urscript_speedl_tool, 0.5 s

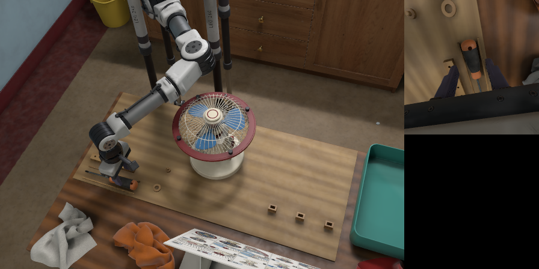R -360 1209 676, 0 100 0, -36 0 -93, 50. Base. Camera 1297, -7 83 56, 100 8 0

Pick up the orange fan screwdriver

speedl(in_tool([-0.002, 0.000, 0.027, 0.00, 0.00, -0.02]), a=5)
rq_move(140)
set_base([0.000, 0.000, 0.000])
